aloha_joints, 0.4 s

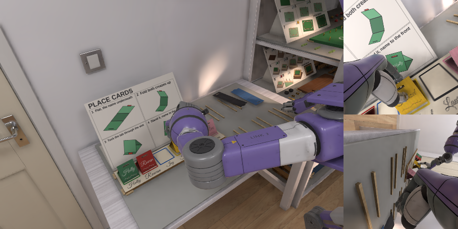R joints 25 80 -36 132 6 -7 -23, 422 -189 870, 86 6 -50, -10 99 -4, 0, tips 22 44 80, 18 46 124, 6 44 74, -10 40 66. L joints 101 69 -86 101 58 -50 42, 558 330 879, -2 0 -100, -100 1 2, 13, tips 15 -33 124, 21 -62 125, 4 -61 124, -12 -62 121. Torso joints 410. Base. Camera -77 703 1531, 71 -40 -58, -54 -84 -9
[1.760, 1.202, -1.506, 1.758, 1.010, -0.876, 0.739, 0.14, 0.015, -0.033, 0.124, 0.021, -0.062, 0.125, 0.004, -0.061, 0.124, -0.012, -0.062, 0.121, 0.437, 1.398, -0.636, 2.309, 0.113, -0.130, -0.394, 0.00, 0.022, 0.044, 0.080, 0.018, 0.046, 0.124, 0.006, 0.044, 0.074, -0.010, 0.040, 0.066, 0.410, 0.000, 0.000, 0.000]

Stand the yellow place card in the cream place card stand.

[1.751, 1.208, -1.506, 1.759, 1.000, -0.855, 0.745, 0.00, 0.015, -0.038, 0.123, 0.021, -0.059, 0.125, 0.004, -0.059, 0.124, -0.012, -0.062, 0.121, 0.437, 1.398, -0.636, 2.309, 0.113, -0.131, -0.394, 0.00, 0.022, 0.044, 0.081, 0.018, 0.048, 0.125, 0.006, 0.044, 0.075, -0.010, 0.040, 0.066, 0.410, 0.000, 0.000, 0.000]
